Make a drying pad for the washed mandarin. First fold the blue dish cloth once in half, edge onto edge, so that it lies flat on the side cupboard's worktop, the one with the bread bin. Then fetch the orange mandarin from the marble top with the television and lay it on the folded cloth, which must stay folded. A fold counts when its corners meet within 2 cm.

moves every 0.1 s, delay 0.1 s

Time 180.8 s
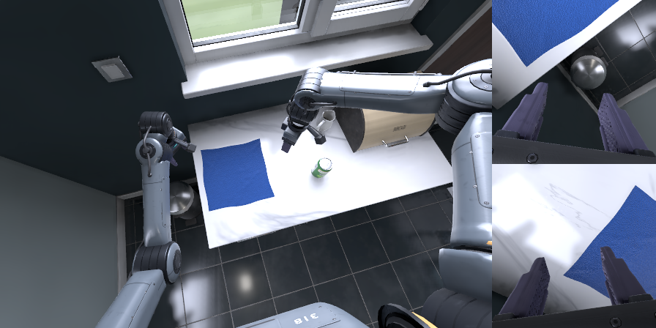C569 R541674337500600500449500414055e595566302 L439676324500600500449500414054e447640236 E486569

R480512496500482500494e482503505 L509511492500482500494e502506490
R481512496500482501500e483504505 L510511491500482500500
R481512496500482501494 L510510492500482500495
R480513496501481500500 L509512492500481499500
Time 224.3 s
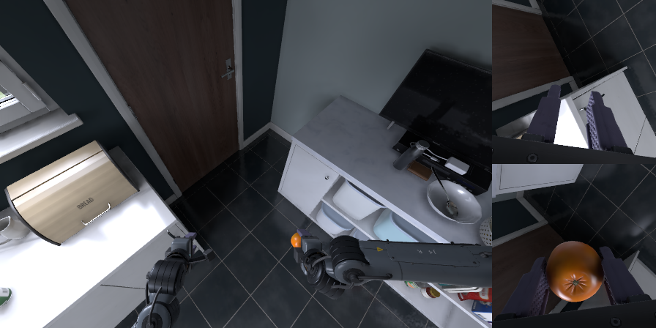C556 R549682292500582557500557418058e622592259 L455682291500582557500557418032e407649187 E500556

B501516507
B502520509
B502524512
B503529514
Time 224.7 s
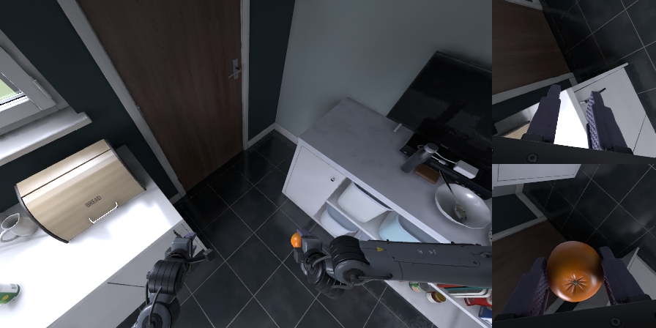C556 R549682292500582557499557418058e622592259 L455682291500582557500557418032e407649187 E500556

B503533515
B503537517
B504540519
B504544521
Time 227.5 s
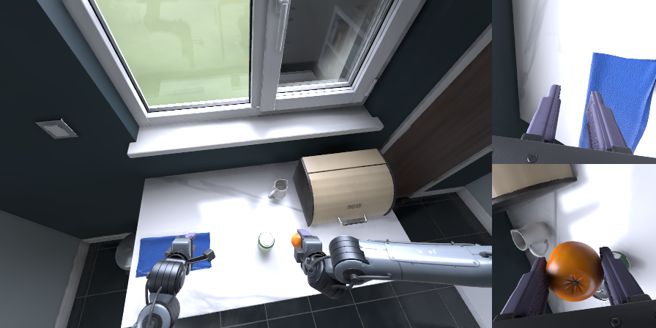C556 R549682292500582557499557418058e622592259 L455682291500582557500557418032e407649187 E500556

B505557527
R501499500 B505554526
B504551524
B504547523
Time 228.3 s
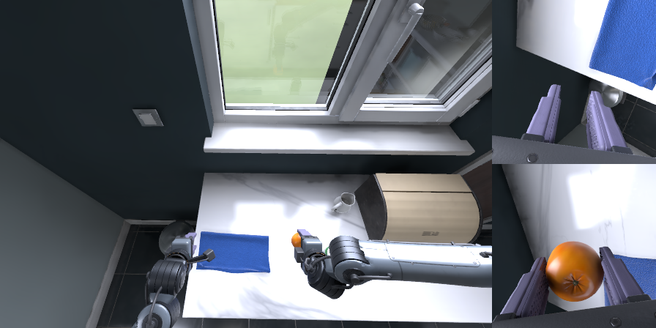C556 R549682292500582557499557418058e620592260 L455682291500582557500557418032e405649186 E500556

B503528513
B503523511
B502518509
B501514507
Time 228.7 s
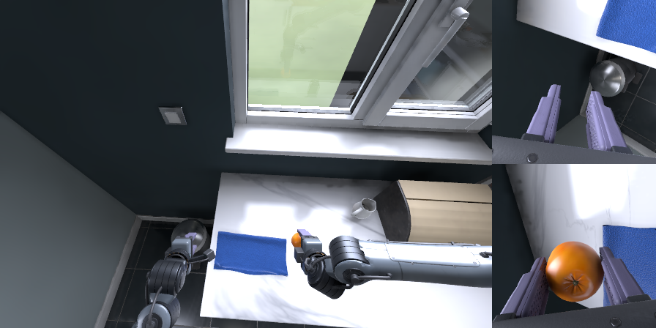C556 R549682292500582557499557418058e622592259 L455682291500582557500557418032e407649187 E500556

B501510505
B501505502
hold
hold
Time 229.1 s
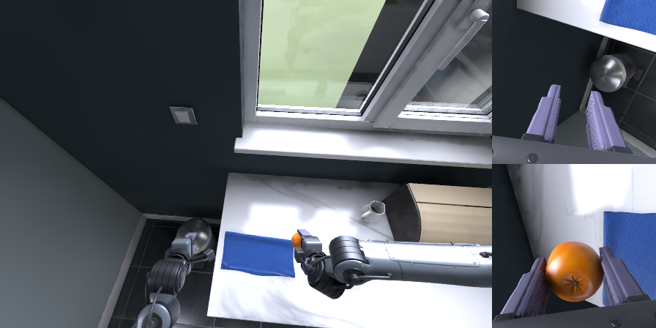C556 R549682292500582557499557418058e622592259 L455682291500582557500557418032e407649187 E500556

hold
hold
R486507499495500500500
R471515498489500500500e465521524
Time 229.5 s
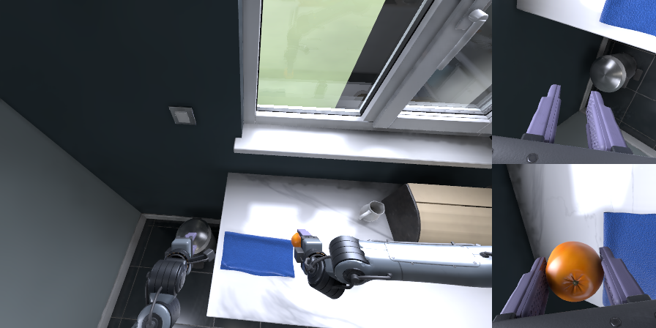C556 R548682291500582557500557418058e619595261 L455682291500582557500557418032e407649187 E500556

R460520497484500500500e452520530
R456522496482500500500e449516529
R455524495481500500500
R455526495481500500500
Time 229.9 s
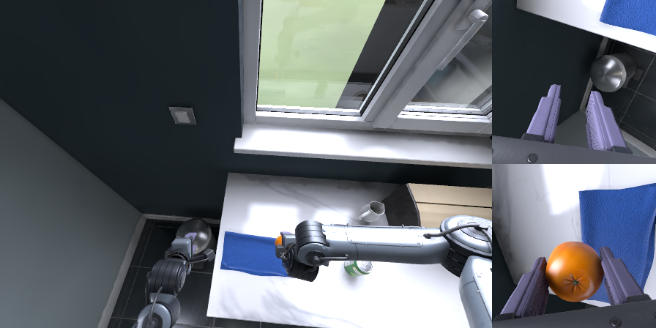C556 R533690290500592538500538408058e604601270 L455682291500582557500557418032e407649187 E500556

R461531495482500500500
R468537495482499500500
R480543496485499501500
R491547498489500501500
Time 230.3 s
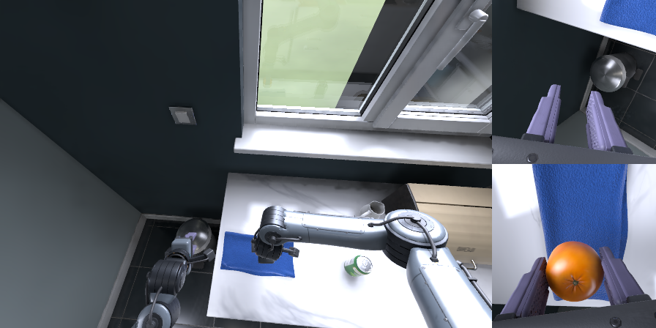C556 R516705288501599510500510401058e584609275 L455682291500582557500557418032e407649187 E500556

R499543499
R500534500499500500500
R501522500e492507497
R500513500500500500524
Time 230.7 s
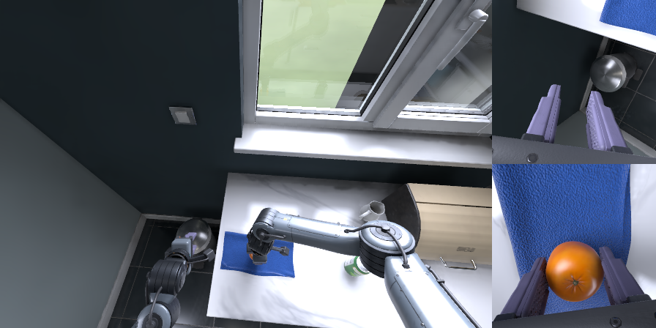C556 R513723287500600500500500400058e576618272 L455682291500582557500557418032e407649187 E500556

R500507501
R501504500
R501502500
hold
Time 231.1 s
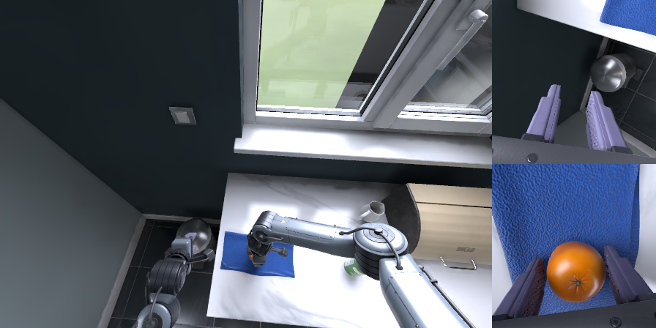C556 R513727287500600500500500400075e574619271 L455682291500582557500557418032e407649187 E500556

R500500500
hold
hold
hold
R500494500
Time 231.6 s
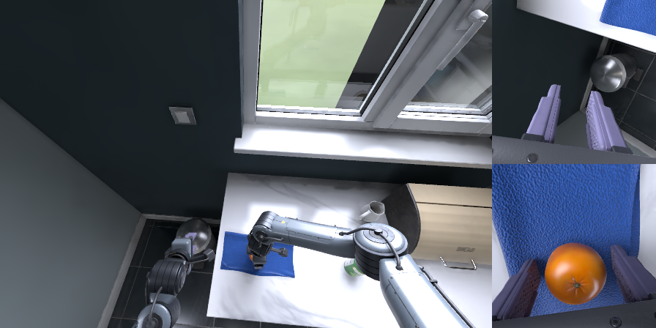C556 R513728287500600500500500400082e574619271 L455682291500582557500557418032e407649187 E500556

R500487500
R500477501
R500468500501500500500
R502461501506500500500
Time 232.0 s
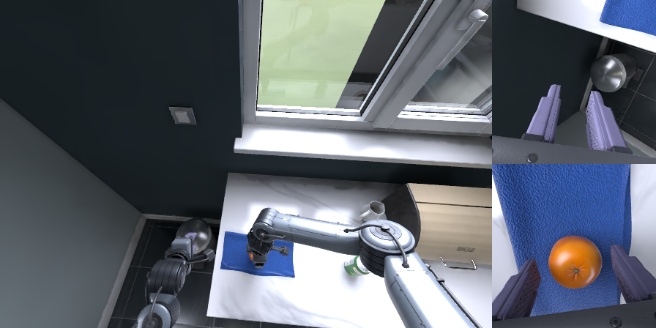C556 R513718287500600501500501400082e578615273 L455682291500582557500557418032e407649187 E500556

R505459500511500500500
R511460496514500500500e522482504
R518464492515500500500e525483501
R526469488515500500500e527487496
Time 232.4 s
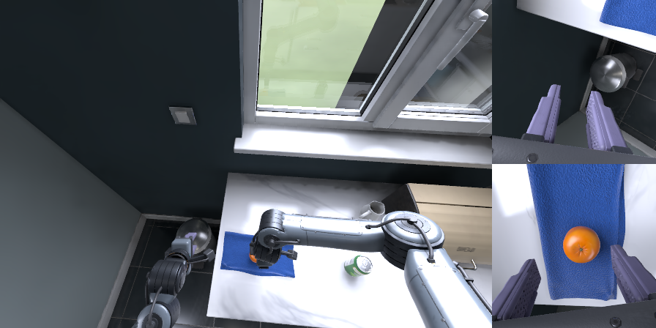C556 R517702286500598518500518402082e585609275 L455682291500582557500557418032e407649187 E500556

R529474485514500499500e524485498
R527479485513500499500e514477505
R523483488511500500500e507475507
R514491493506500500500e502484505
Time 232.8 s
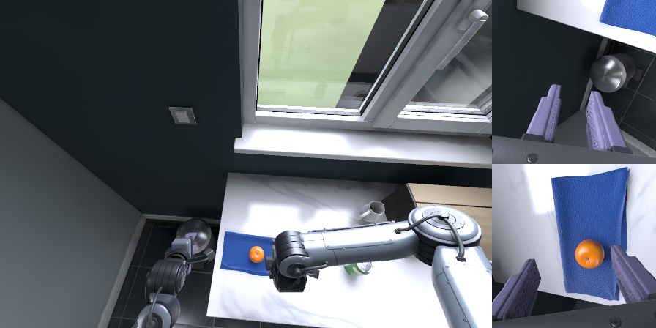C556 R528691280500593538500538407082e595601275 L455682291500582557500557418032e407649187 E500556

Re499495502
hold
hold
hold
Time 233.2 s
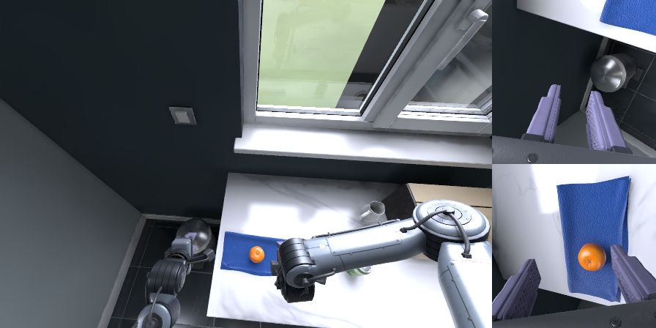C556 R531689279500591541500541409082e596597276 L455682291500582557500557418032e407649187 E500556

hold
hold
hold
hold
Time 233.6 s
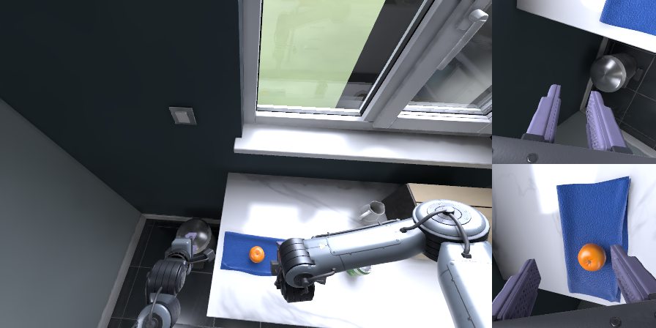C556 R531689279500591541500541409082e596597276 L455682291500582557500557418032e407649187 E500556

hold
hold
hold
hold
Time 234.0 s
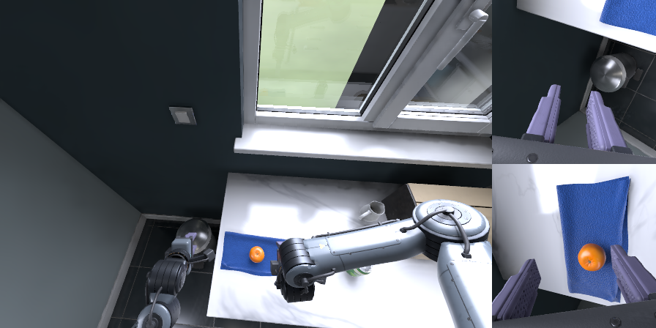C556 R531689279500591541500541409082e596597276 L455682291500582557500557418032e407649187 E500556

done
